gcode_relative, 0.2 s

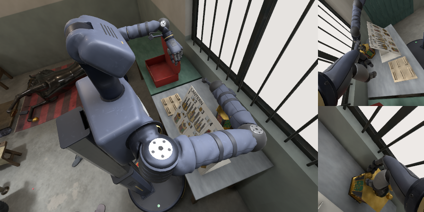R 605 -24 954, -1 -7 -100, 100 6 -1, 22, tips 14 27 124, 24 63 126, 6 65 125, -10 40 61, -22 40 55. L 471 295 1128, 0 -7 -100, -1 100 -7, 7, tips 16 -31 125, 16 -62 126, 7 -44 74, -10 -40 66, -21 -39 60. Base. Camera 52 -373 1733, 21 57 -79, 85 -51 -14

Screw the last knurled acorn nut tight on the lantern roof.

T1 G91 G1 X-1.3 Y-0.2 Z0.1 A0.5 B1.3 C21.1 S13.1
T1 M100 (thumb) 0.0 1.3 0.0
T1 M100 (index) 0.0 -3.7 -0.6
T1 M100 (middle) 0.0 -1.3 0.0
T2 G91 G1 X0.0 Y0.0 Z0.0 A0.0 B0.0 C0.0 S6.4
